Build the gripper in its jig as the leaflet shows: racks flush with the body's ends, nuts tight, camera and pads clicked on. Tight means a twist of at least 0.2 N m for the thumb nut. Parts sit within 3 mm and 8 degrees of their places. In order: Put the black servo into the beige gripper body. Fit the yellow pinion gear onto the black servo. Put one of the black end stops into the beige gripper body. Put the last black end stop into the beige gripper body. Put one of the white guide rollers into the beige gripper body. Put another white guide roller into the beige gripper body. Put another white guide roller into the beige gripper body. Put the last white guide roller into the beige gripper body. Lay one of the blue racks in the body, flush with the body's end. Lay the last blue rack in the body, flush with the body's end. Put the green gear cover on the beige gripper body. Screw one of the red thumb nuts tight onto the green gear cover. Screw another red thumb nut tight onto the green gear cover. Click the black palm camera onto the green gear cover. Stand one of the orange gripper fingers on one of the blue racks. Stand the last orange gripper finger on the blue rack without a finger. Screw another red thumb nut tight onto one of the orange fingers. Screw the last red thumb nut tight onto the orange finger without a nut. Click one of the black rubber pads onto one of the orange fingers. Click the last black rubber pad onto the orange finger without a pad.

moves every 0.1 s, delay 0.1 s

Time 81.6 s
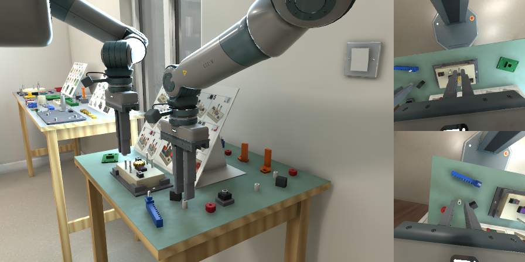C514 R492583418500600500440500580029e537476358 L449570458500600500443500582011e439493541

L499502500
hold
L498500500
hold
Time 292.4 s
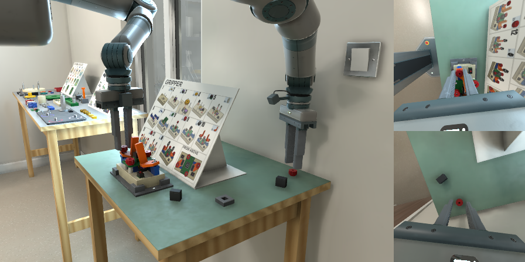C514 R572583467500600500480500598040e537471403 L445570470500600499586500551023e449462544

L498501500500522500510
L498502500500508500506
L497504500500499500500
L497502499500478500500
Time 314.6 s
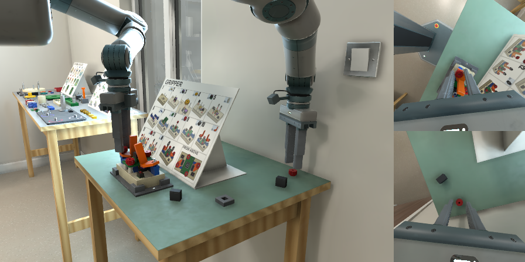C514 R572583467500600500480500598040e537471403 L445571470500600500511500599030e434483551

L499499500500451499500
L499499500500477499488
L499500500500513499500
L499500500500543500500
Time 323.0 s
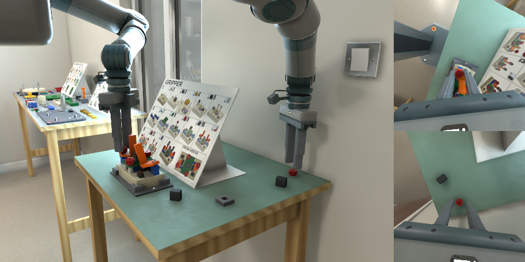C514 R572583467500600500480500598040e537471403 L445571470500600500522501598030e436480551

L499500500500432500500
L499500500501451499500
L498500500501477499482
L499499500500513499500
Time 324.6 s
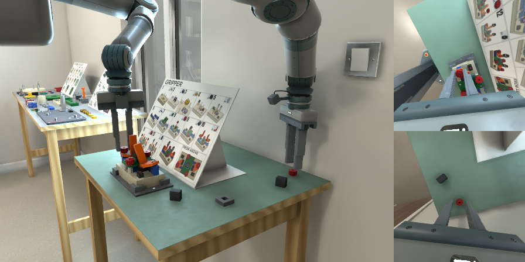C514 R572583467500600500480500598040e537471403 L445571470500600500594500534023e449464544

hold
hold
hold
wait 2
L496499498500482500510
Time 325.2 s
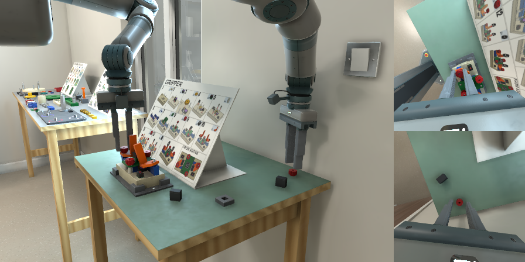C514 R572583467500600500480500598040e537471403 L445571471500600500594500534023e449463544

L497499498500462500506
L498499499499446500500
L499500501499441500500
L499500501500440500500
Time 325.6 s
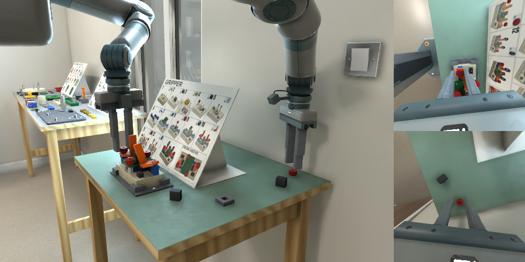C514 R572583467500600500480500598040e537471403 L445571470500600500566500575029e442472548

L499500501500443500500
L499500500500459500500
L499500500500480500483
L499499500500507500500
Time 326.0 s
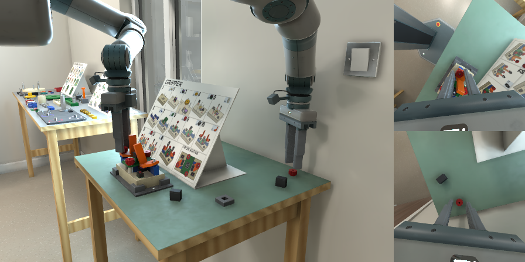C514 R572583467500600500480500598040e537471403 L445571470500600500521500598029e436481551

L499499500500524500500e512481497
L499499500500525499500
hold
L498500499500506500500
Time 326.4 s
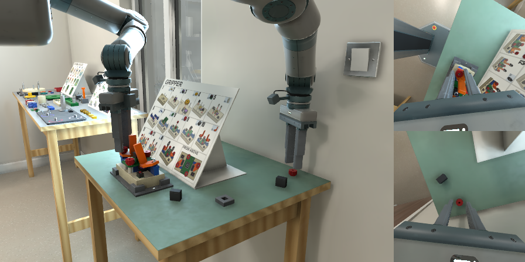C514 R572583467500600500480500598040e537471403 L445571470500600500542500591024e439477550

hold
hold
hold
L498499500500510500500
L498499500500518500500
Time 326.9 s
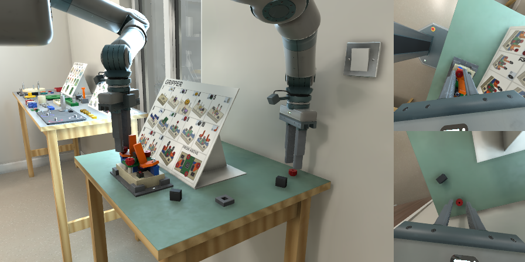C514 R572583467500600500480500598040e537471403 L445571470500600500544500590023e440476550

L498499500500518500500
L498499499
hold
hold
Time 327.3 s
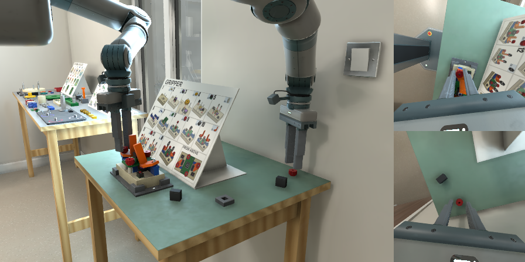C514 R572583467500600500480500598040e537471403 L445571471501600500557499582023e441474549

hold
L499499500500500500500
hold
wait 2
R498500500500497500500 L498500499499497501508
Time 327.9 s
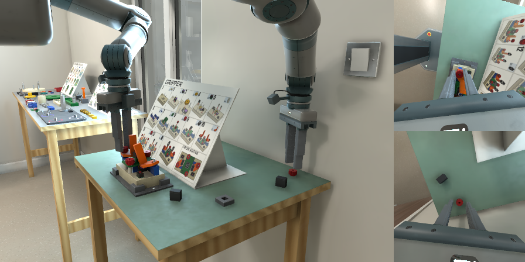C514 R572583467500600500480500598040e537471403 L445571471501600500557499582023e442474549

R498501500500493500500 L497500498499493501500
R498503500500486500500 L497500498499493500500
R499505500500482499500 L498500499500495500510
R499508500500482499500
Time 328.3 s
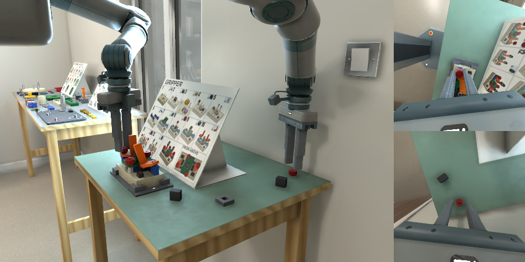C514 R572584467500600500471500596040e536472403 L445571470500600500552500585034e440475549

R499510500500486499500 L499499500
R499510499500491500500
R499508499
L499497500
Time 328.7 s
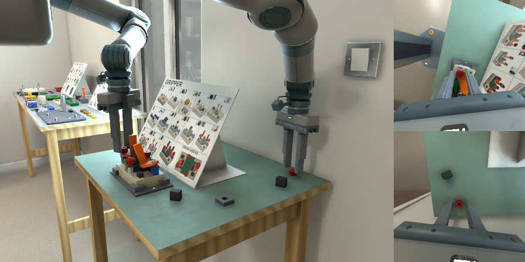C514 R572588467500600500456500590040e535475404 L445571470500600500551500586034e441475549

R499501500500500500477 L498494500
L498489501
L496486504500500500516
L492485513500501500500
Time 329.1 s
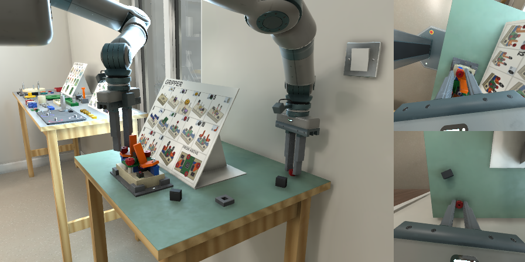C514 R572589467500600500456500590024e535476405 L445569470500600500551500586034e441473550

R498498500 L487487524500502500500
R498496500 L480490538500503500500
R497492499 L475494548500503500500
R495486496 L472499553500504500500e441485546
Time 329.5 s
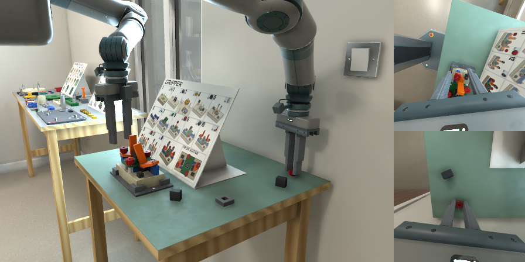C514 R572588467500600500456500590024e535475404 L441565479500600500553500585050e432467560

R491480491 L471502554500504500500e430493545
R483474481 L473505550500504500500
R474470472 L477505542500503500500e439497529
R466465463 L484506528e454502519
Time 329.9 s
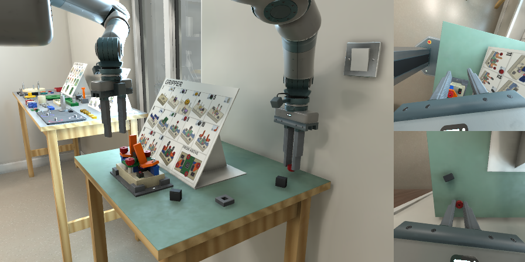C514 R569582464501600500456500590024e539467395 L432566497500600499557501582050e410465573

R460462459 L490506516501501500500e469507511
R456461458 L495506507
R452461460 L498505503
R450461463e502469458
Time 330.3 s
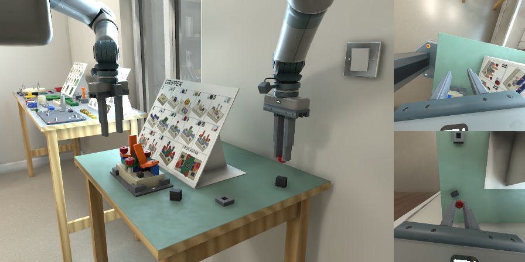C514 R556570451501600501456500590024e543455378 L428568502500600499558501581050e402467576

R447461467e501470464
R444463471
R440468474
R437476479
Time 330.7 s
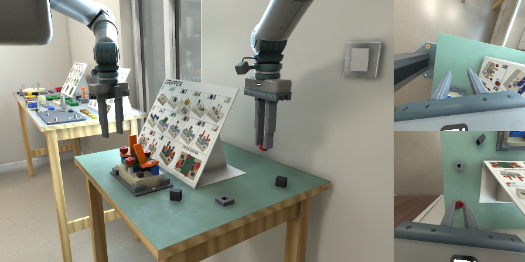C514 R539558441501600501456500590024e542446366 L428569503500600500558500581050e402468576

R434485484
R430494490
R428498496e502507521
R427501503500501500500
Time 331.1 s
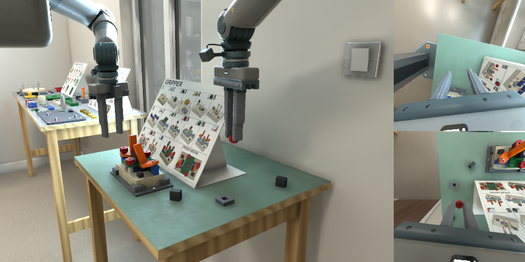C514 R517553436500600500456500590024e542446366 L429569503500600500558500581050e402468576

R428501509
R429501515
R431501520500500501500
R434501524
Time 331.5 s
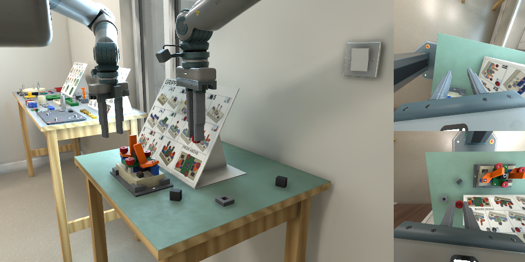C514 R494553439501600500457500590024e543452382 L429569503500600500558500581050e402468576

R439501525e489521567
R450503522e488518557
R464506516
R479508510
